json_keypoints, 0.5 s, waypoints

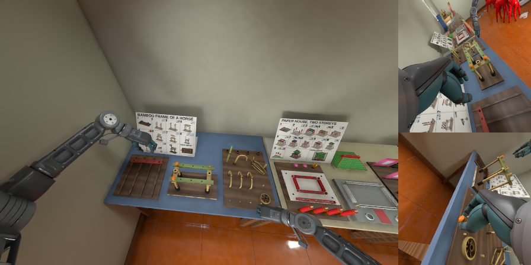R 401 -316 39, 32 -4 -95, 13 99 0, 5, tips 15 32 124, 16 61 125, 6 44 69, -10 42 61. L 579 306 282, 0 0 -100, -10 100 0, 36, tips 15 -21 125, 24 -72 125, 6 -72 125, -10 -40 66. Base. Camera 237 7 856, 64 6 -76, 9 -100 0
{"right": {"points": [362.3, -310.9, 152.4, 399.1, -328.0, 38.8, 402.3, -303.1, 38.9], "thumb": [14.8, 32.2, 124.2], "index": [16.1, 60.8, 125.4], "middle": [6.3, 43.8, 68.7], "ring": [-10.0, 41.5, 60.6]}, "left": {"points": [579.4, 305.8, 401.9, 576.5, 334.3, 282.0, 581.8, 278.4, 281.8], "thumb": [14.9, -21.2, 124.7], "index": [24.0, -72.5, 125.3], "middle": [6.2, -72.4, 125.3], "ring": [-9.6, -39.9, 65.8]}, "base": [0.0, 0.0, 0.000]}

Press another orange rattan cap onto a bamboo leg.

{"right": {"points": [362.3, -311.2, 168.4, 399.3, -325.6, 54.8, 401.8, -305.8, 54.8], "thumb": [15.4, 36.9, 123.3], "index": [16.5, 56.9, 124.4], "middle": [6.2, 43.7, 68.8], "ring": [-10.0, 41.0, 60.8]}, "left": {"points": [579.2, 305.9, 402.1, 576.4, 334.5, 282.3, 581.7, 278.6, 282.0], "thumb": [15.0, -21.2, 124.7], "middle": [6.2, -72.0, 125.2], "ring": [-9.7, -40.0, 65.3]}}
